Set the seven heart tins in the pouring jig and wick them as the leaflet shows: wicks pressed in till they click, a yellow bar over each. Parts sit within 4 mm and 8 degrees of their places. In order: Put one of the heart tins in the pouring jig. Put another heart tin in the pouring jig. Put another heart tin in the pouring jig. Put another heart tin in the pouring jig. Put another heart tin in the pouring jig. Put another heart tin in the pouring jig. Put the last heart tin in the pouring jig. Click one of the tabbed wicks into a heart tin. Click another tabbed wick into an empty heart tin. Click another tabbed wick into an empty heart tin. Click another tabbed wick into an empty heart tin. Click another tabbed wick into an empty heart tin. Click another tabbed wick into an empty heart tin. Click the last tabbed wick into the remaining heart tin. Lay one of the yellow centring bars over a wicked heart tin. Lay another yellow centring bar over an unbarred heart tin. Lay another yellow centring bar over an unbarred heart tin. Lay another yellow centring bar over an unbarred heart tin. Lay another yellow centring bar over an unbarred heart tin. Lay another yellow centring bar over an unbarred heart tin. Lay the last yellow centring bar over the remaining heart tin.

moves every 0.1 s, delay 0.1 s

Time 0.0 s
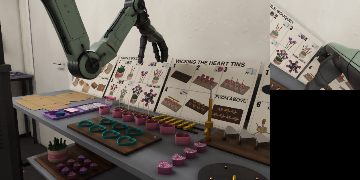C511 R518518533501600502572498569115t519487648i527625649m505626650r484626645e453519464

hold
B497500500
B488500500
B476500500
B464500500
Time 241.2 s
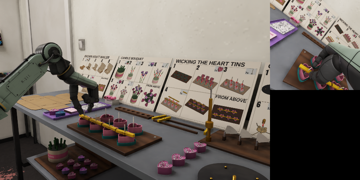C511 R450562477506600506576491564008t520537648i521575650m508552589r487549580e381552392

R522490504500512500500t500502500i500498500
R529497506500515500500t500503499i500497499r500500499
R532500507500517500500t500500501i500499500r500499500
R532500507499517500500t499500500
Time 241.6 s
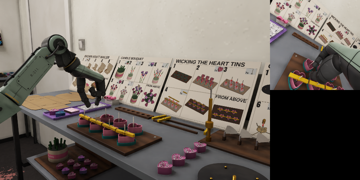C511 R459557478507600506586491550005t520538648i521573650m508552589r487549580e388553401

R532500507499517500500t500503499i500497499m500500499r500500499
R531500508500518499500t500501500i500501500m500500501r500501500
R531500508500518499500t500504499i500497499m500500499r500501499
R530500508500517499500t501506499i501495499m500500496r500500497
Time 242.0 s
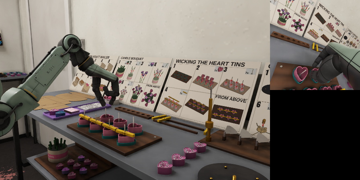C511 R473557481508600503596492525003t520540648i521572649m508552589r487548579e397552413

R531500508500517499500t501507498i501493498
R532500507500517500500t500497501i499504501m499500502r500500502
R532501507500517500500i499506502m500500503r500500503
R530502507500517499500m500500503
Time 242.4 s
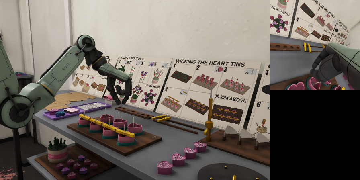C511 R487557484508600501600492499000t520545647i522568648m508552586r487548577e406549424

R527502507499518499500m500500501
R525501506500518499500
R526502506500517499500
R530505507500517500500
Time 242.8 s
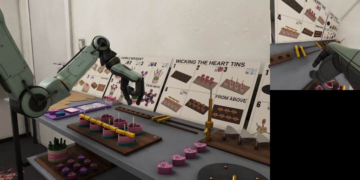C511 R499558486508600499596492472004t520539649i521574650m508552589r487549579e416544434

R533506509500517500500
R533507509500517499500
R530507508500517499500
R528508507500517500500
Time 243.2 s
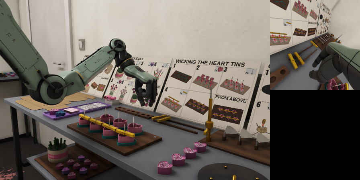C511 R513560490508600497585492448004t520539649i521574650m508552589r487549580e427536444

R527508508500516500500
R525507507500516499500
R521508505500514499500
R515510503501510500500
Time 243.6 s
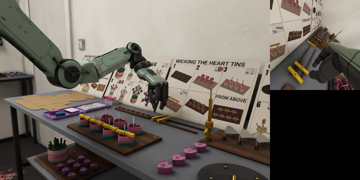C511 R525564493506600494569491428004t520539649i521574650m508552589r487549580e438524454

R509512502501505500500
R504513501
R501513501
R500511501500500499500
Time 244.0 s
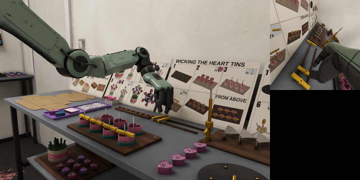C511 R529569493505600494562492422004t520539649i521574650m508552589r487549580e444517458

R499508500
hold
hold
hold
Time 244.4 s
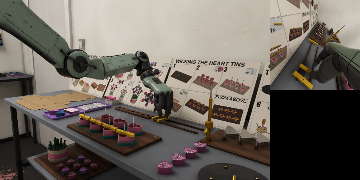C511 R529573494506600494561491422004t520539649i521574650m508552589r487549580e443517458

R500501500
R500504500
R500506500500499500500
R500506500
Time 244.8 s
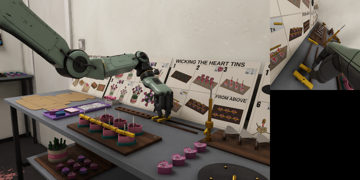C511 R529574494506600494562491422004t520539649i521574650m508552589r487549580e443517458

R500505500
R500505500
R500505500
R499504500
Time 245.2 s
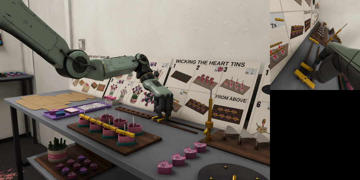C511 R529576494506600494562491422004t520539649i521574650m508552589r487549580e443517458

R499502500
hold
hold
R500501500t500503500i500497500
R499501501t500505500i501495500
